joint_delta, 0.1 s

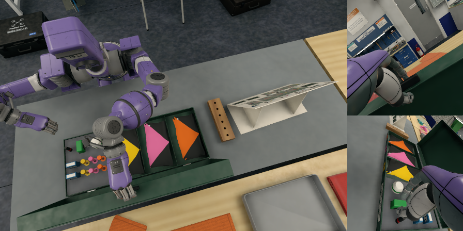R joints 120 86 -43 123 127 -88 -17, 358 -257 213, 0 0 -100, 42 91 0, 18, tips 15 30 124, 21 63 125, 4 63 125, -13 63 122. L joints 151 17 -78 63 59 -76 46, 723 58 348, 38 0 -93, -93 0 -38, 25, tips 15 -28 124, 21 -67 126, 4 -67 125, -13 -69 122. Torso joints 256. Base. Camera 782 225 1022, -37 8 -93, 27 96 -2

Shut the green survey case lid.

R500501501501501500500501t500499500i500501501r500499500 L504516504539500481518499t500500500i500501500m500500500r500502500
